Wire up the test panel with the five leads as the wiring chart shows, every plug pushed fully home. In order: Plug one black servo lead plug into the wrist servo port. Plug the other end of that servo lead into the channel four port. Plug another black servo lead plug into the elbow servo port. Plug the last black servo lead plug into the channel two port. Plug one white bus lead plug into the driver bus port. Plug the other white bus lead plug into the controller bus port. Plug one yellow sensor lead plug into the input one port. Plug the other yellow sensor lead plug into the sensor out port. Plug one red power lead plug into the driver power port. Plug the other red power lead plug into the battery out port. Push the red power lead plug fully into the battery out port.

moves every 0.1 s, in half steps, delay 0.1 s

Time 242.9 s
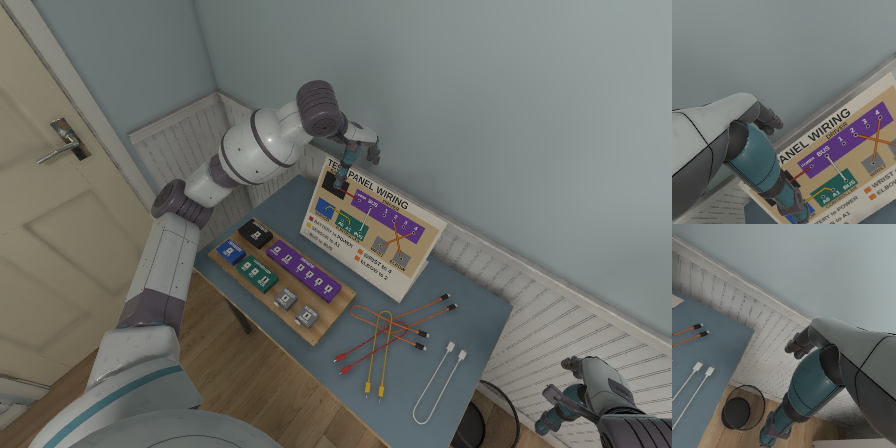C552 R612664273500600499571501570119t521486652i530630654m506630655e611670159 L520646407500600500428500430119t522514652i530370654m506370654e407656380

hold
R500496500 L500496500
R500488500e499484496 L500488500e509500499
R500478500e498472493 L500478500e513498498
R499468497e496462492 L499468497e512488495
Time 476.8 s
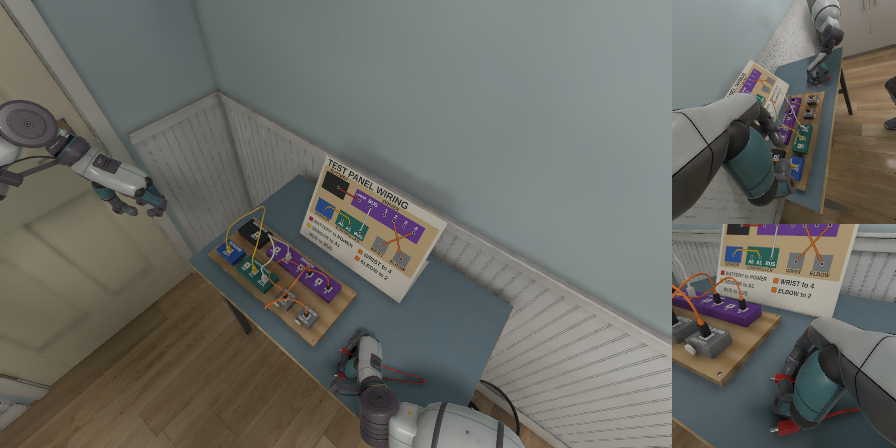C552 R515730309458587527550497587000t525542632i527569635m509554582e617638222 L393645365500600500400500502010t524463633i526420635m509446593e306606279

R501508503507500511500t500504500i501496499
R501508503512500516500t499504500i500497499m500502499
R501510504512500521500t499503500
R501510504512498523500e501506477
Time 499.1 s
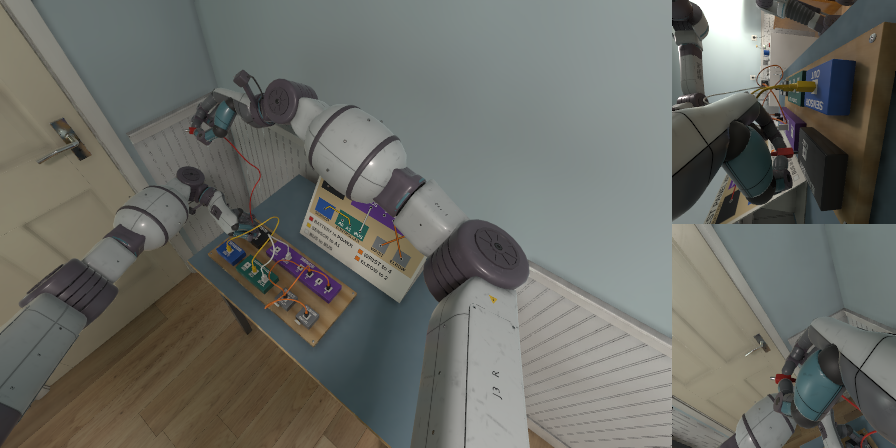C552 R425613397421553468463501593000t524543633i527570636m509556579e556604309 L443709403578560520464516592000t522457632i528432635m509444580e375648315

hold
hold
R498500499 L498498499
R498500499
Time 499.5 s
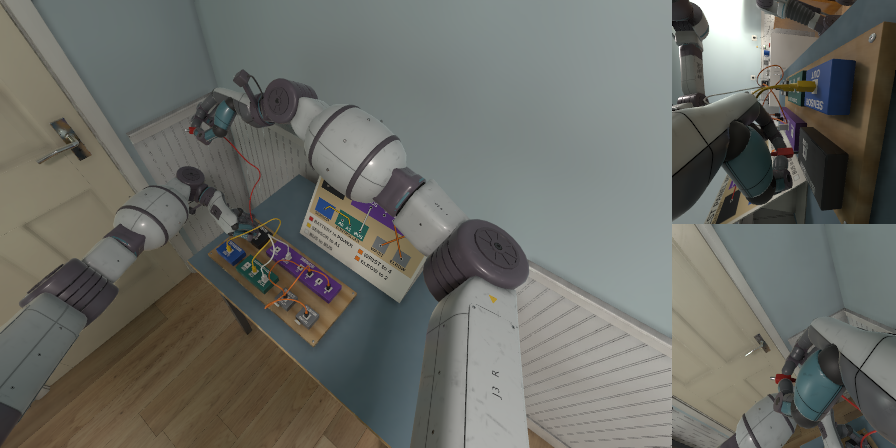C552 R425612397422553468463501593000t524543633i527570636m509556579e556604309 L443709404578560520464516592000t522457632i528432635m509444580e375648315

hold
hold
hold
hold
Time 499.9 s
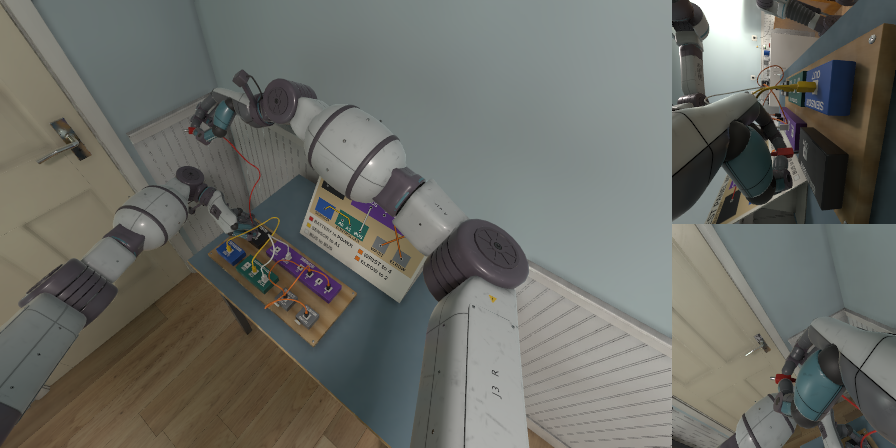C552 R425612397422553468463501593000t524543633i527570636m509556579e556604309 L442709403578560520464516592000t522457632i528432635m509444580e375648315

hold
L506504500506500502500
L509506499509500505500
Rt502508497 L507508498507500504500
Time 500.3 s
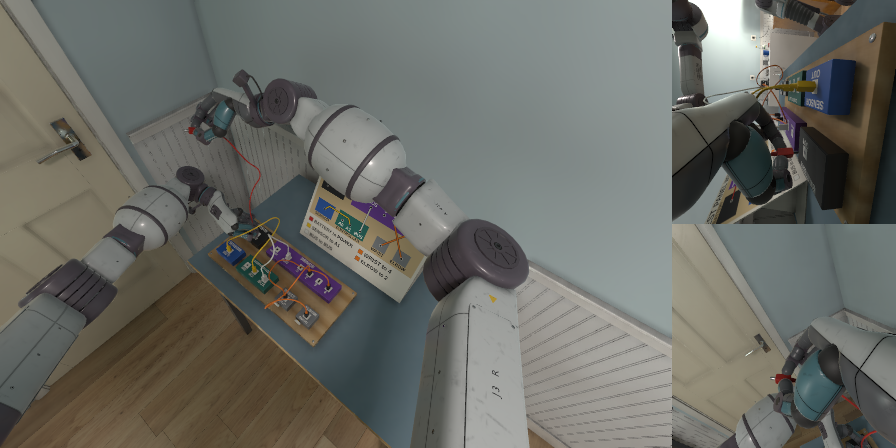C552 R425612397422553468463501593000t524543633i527570636m509556579e556604309 L443709404577560521464514592000t522457632i528432635m509444580e374648315

L503508499
L500508500
L499506502
L500508500
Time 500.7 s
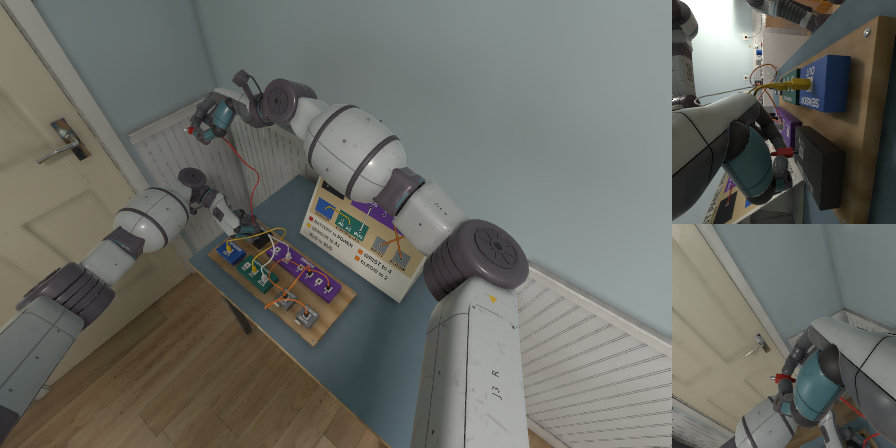C552 R425612397422553468463501593000t525543633i527570636m509556579e556604309 L444711403576560523464511593000t522457632i528432635m509444580e373649314

L500510500
L500510500
L500508500
L500512500
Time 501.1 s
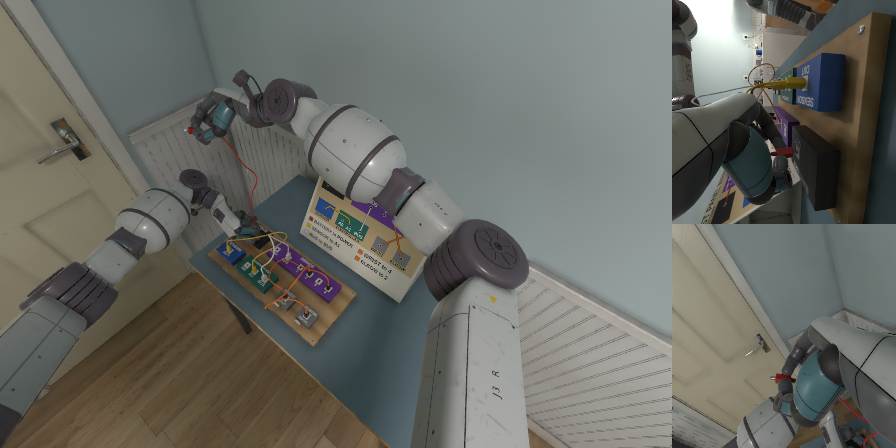C552 R425612397422553468463501593000t525543633i527570636m509556579e556604309 L444712403576560523464511593000t522457632i527432635m509444580e375650314

L499514502
L497516501
L497516501
L497518501
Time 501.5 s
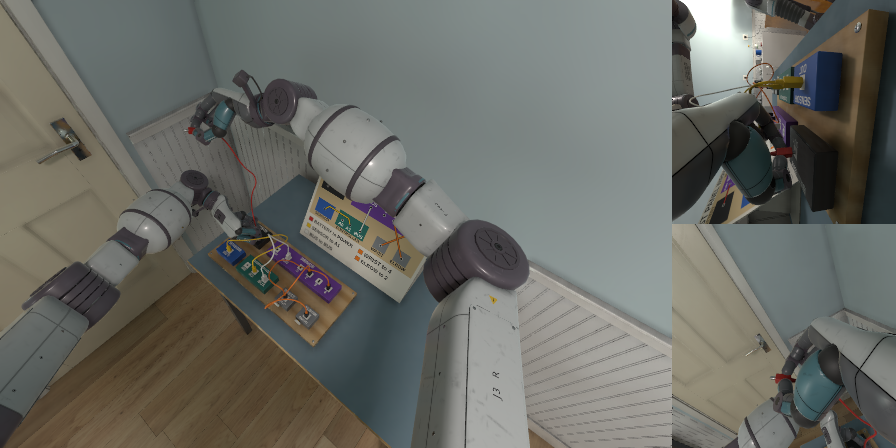C552 R425612397422553468463501593000t525543633i527570636m509556579e556604309 L444713403576560523464511593000t521456632i527432635m509444580e376650314

L497520501
L497520501
hold
hold
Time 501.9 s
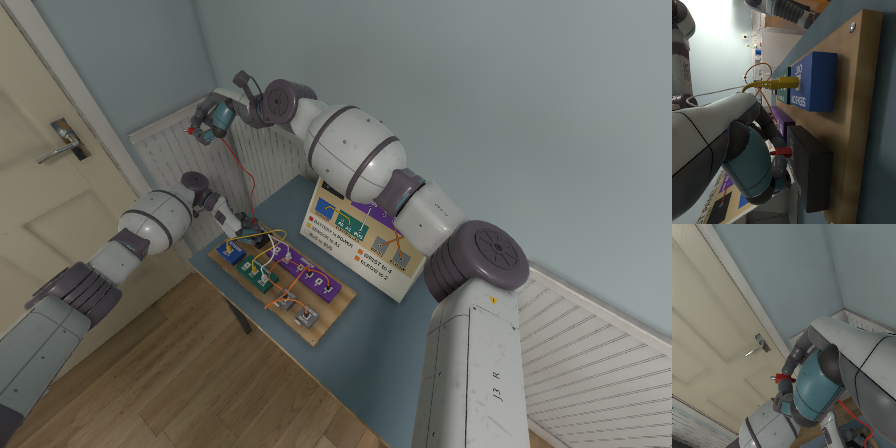C552 R425612397422553468463501593000t525543633i527570636m509556579e556604309 L444715403576560523464511593000t521456631i527431635m509444580e376650315

hold
hold
hold
L499510502
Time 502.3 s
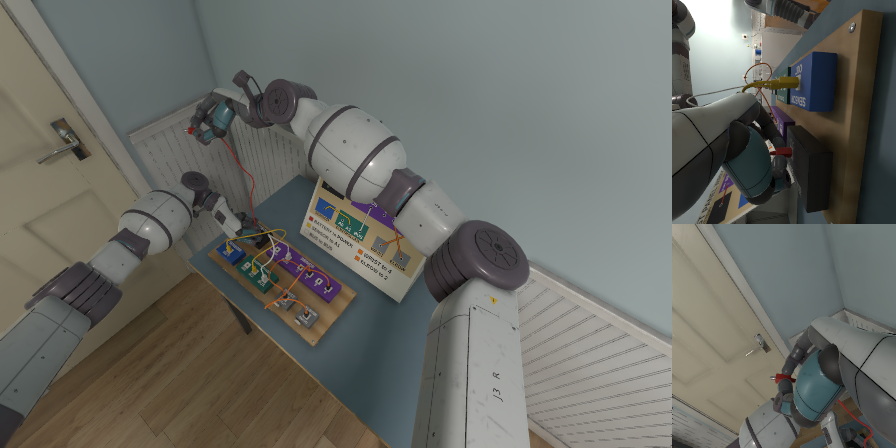C552 R425612396422553468463501593000t525543633i527570636m509556579e556604309 L444715403576561523464511593000t521456631i527431634m509444580e376650315

L501506503498500499500m500500499
L501504503t505488496i502511494m500501502
L501504503t504499500i500499499m500501508
Lt503506502i499490501m500501509
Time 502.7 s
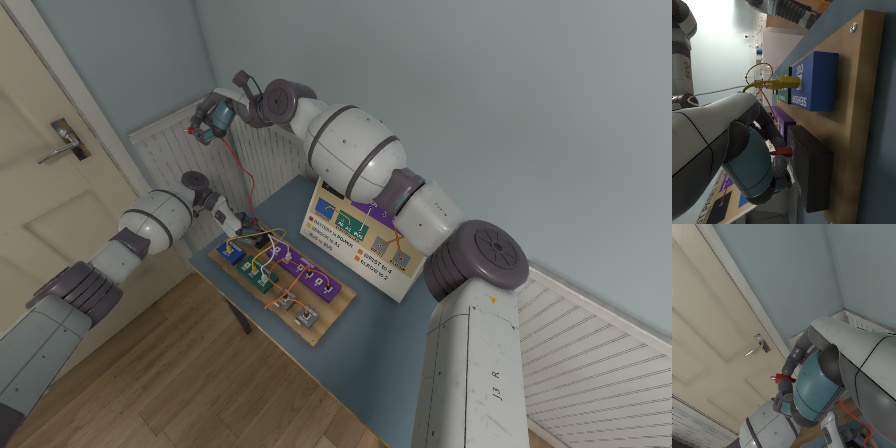C552 R425612397422553468463501593000t525543633i527570636m509556579e556604309 L444715403576561522464512592000t521456631i527431635m509444579e377650315

Lt503508502i499489501m500500508
L502502501t502508502i499490501m500499507
Lt500503500i499496500m500499509
Li499500500m500499509
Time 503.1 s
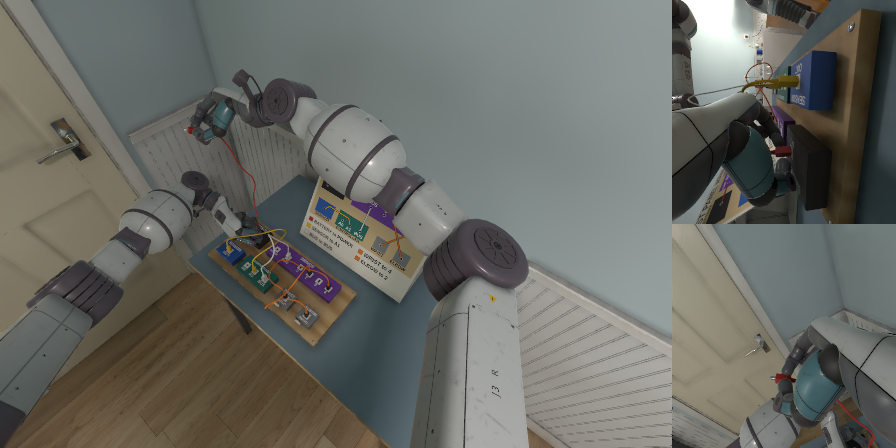C552 R425612397422553468463501593000t525543633i527570636m509556579e556604309 L444715404576560522464512592010t525463633i526420636m509446588e377650315

Li500502500m499499507
hold
R500506500 L501502498
R504522501 L485492493
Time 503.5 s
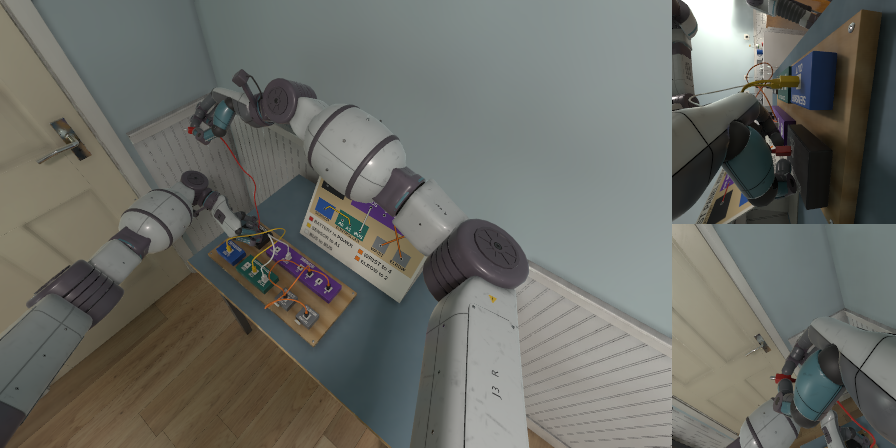C552 R425612397422553468463501593000t525543633i527570636m509556579e556604309 L444714404577560522464512592010t524464633i526420636m508446595e377649315

R507542504 L464478489m500499502e452496485
R511552505504494495500 L438466489e436490482
R509548505505488489500 L423454491m500500498e436484484
R509536505507482483500t503510496i502490495 L416450493m500501497e440480486
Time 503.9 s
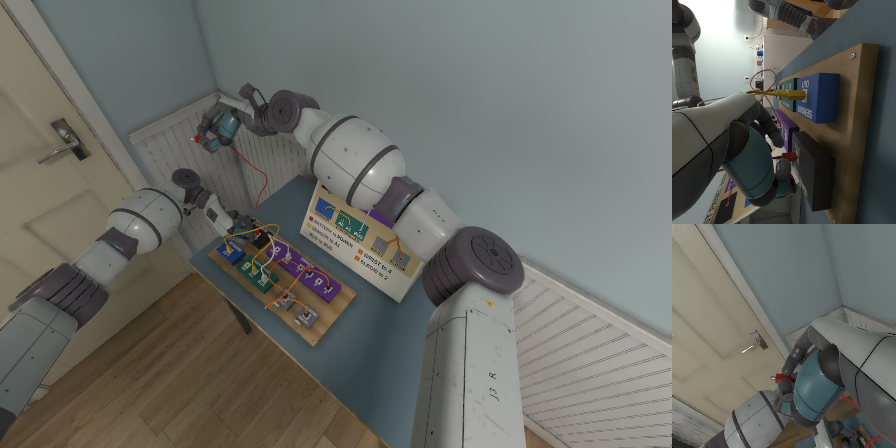C552 R427620397423555467461500592000t525543633i527570636m509556579e556608308 L437710402576561523464511592010t524463633i526420636m508445597e368649312

R508526502510478480500t503509496i502491495 L420446496499500502500
R510520503512478481500t503511495i502489494 L430450495496494511500m500500497
R510520503512478481500i502490494 L444454493491486522500
R510518501514478481500t501509497i501492496 L453454490490484526500
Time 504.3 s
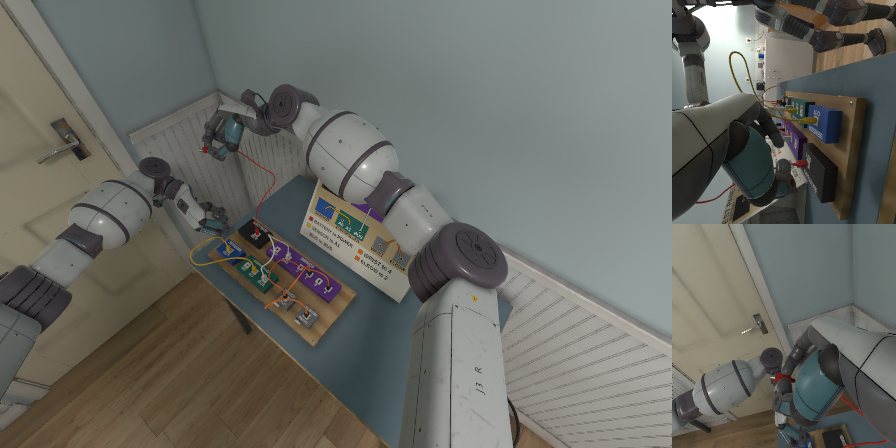C552 R429627398436566461448500585000t526543633i527570635m509556579e550607310 L419699401573564524461510591010t524463633i526421636m508446594e354644308

R510516501514478481500t502509496 L457452489490484526500
R510518501516478482500 L459450485487484527500
R512518502516478482500i502491495e481478509 L461448484485484527500e452458487
R512518502518478483500t501509496i501492495e483478507 L465448483485484527500e457456491
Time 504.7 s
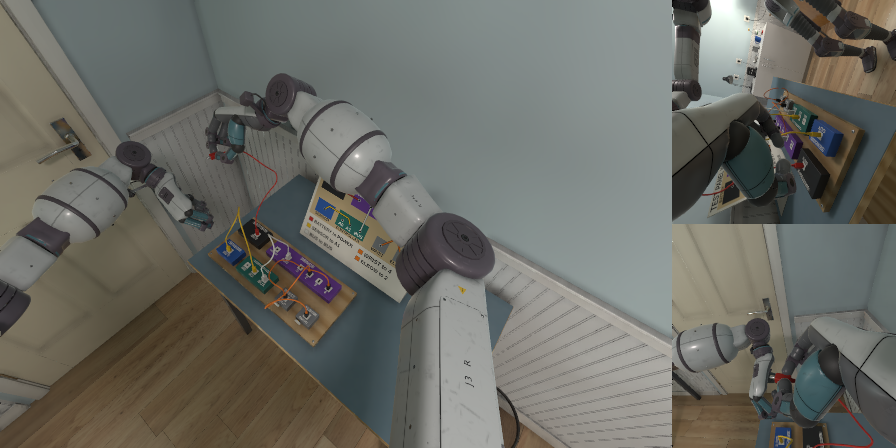C552 R432631398452578460434499575000t526543633i527570636m509556579e545604312 L409689399555579526448508585010t524463633i526421636m508445593e342637304

R512514502517478484500i502491495e486482506 L470446480486482525500e464460493
R515516500517478486500i501492496 L473446479484482524500e471462493
R516514501519478487500t501508496 L473444479482484524500
R515514500521478488500 L475442478480484523500
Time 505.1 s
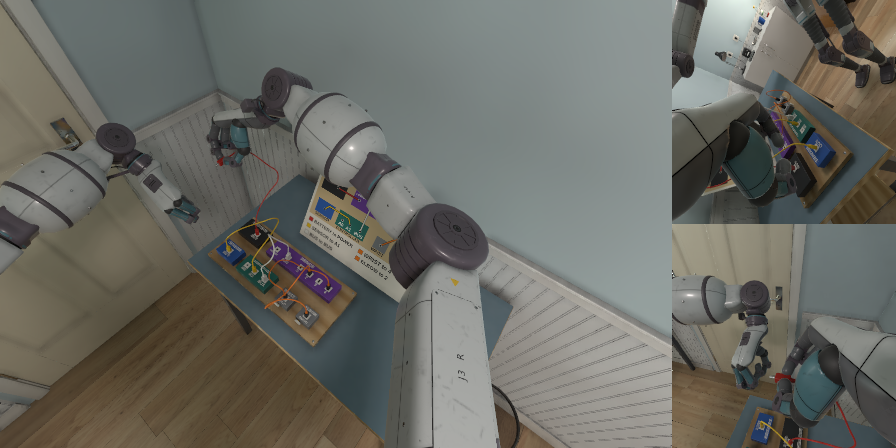C552 R436636398468588464422498563000t526543633i527570635m509556579e542601314 L401678394534591523435505576010t524463633i526421636m508445593e333628302

R515516498521478488500 L478444476480484523500
R515514498521478488500 L478444476480484523500
R515510500520480489500 L482448478481484521500
R509506499510488495500 L490468484488490513500
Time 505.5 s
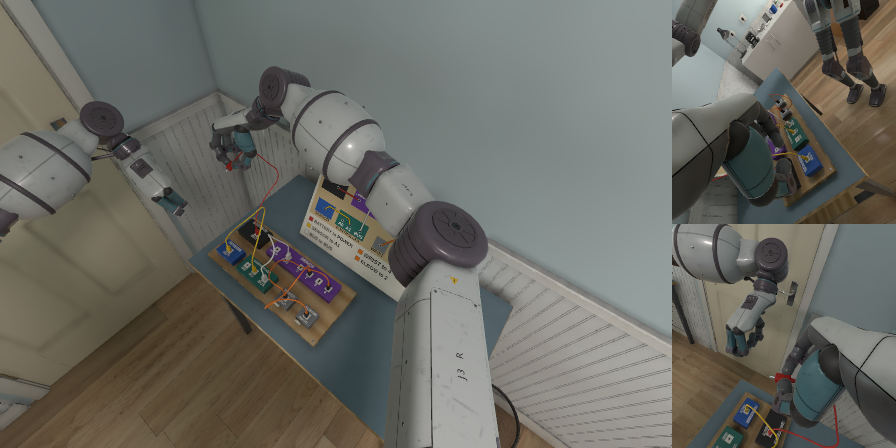C552 R440639399482595475413496549000t526543633i527570636m509556579e542600314 L395665389514598513425502566010t524463633i526421636m508445593e329621302

R504504499503496497500
hold
hold
hold
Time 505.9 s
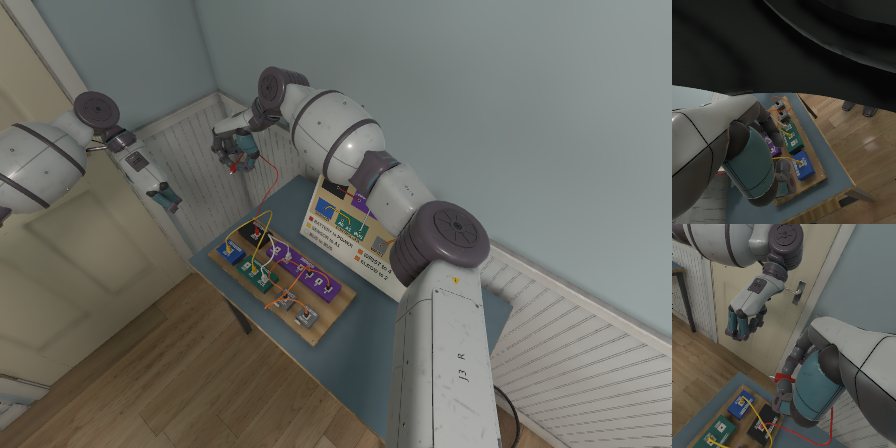C552 R441640399486597479410497543000t526543633i527570636m509556579e542599314 L393661387508599508422501563010t524463633i526421636m508445593e329619302

hold
hold
hold
hold
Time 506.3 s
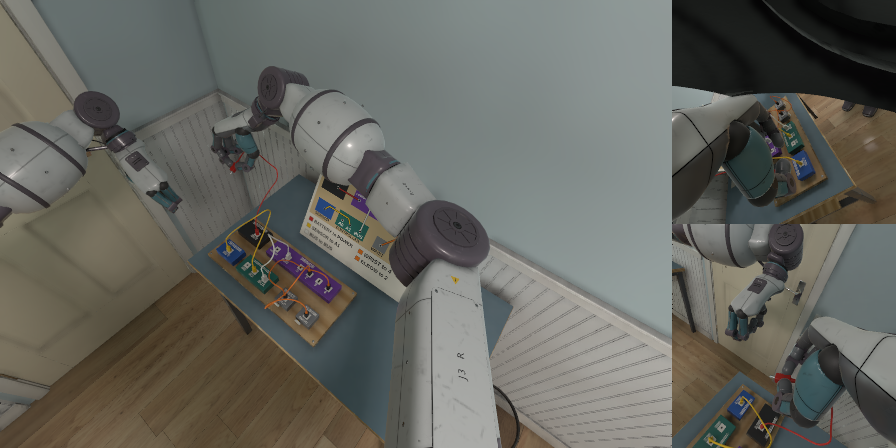C552 R441640399486597479410497544000t526543633i527570636m509556579e542599314 L393661387508599508422501563010t524463633i526421636m508445593e329619302

R502500501502498501500 L498498499497500501500
R506504500509490499500 L494482492492494506500
R513510498516482495500 L490464484488490511500
R518512495521480492500 L489462482490492512500
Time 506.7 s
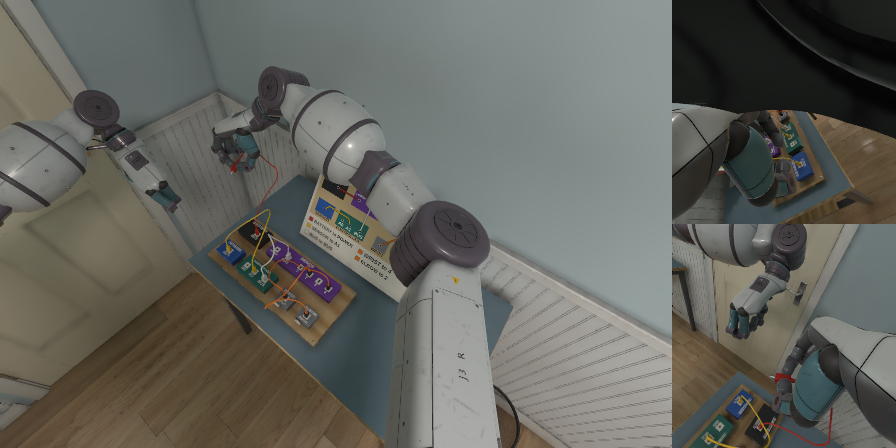C552 R442640399487597481409496540000t526543633i527570636m509556579e542600314 L392660386506600506421502561010t524463633i526421636m508445593e329618303

R520512496523478494500 L492468485493494508500e492480500
R518512495522478496500 L495482490
R516512496522478496500e523502493
R518512497522478496500 L502502501498500499500
